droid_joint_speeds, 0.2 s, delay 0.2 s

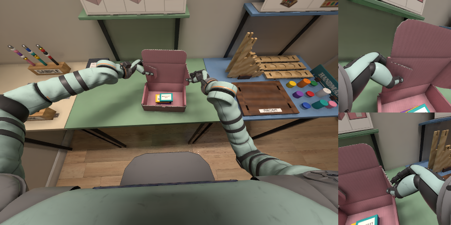R joints 20 18 -17 130 29 -90 114, 496 -115 157, 46 66 -59, 82 -57 0, 6, tips 14 27 104, 18 48 106, 2 43 105. L joints 60 56 -63 101 58 -23 97, 559 60 144, -1 -83 -55, -100 1 0, 2, tips 13 -23 103, 18 -37 104, 4 -38 103. Torso joints 241. Base. Camera 126 -4 546, 45 -2 -89, -4 -100 1

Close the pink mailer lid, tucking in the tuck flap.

[0.04, -0.02, -0.05, -0.05, 0.03, 0.08, -0.05, 0.40, -0.001, -0.075, -0.008, 0.004, 0.075, -0.015, 0.005, 0.051, 0.000, 0.00, 0.00, 0.01, 0.00, -0.01, -0.01, 0.01, 1.00, 0.000, 0.000, 0.000, 0.001, -0.009, 0.010, 0.002, 0.005, -0.001, 0.000, 0.000, 0.000, 0.00]
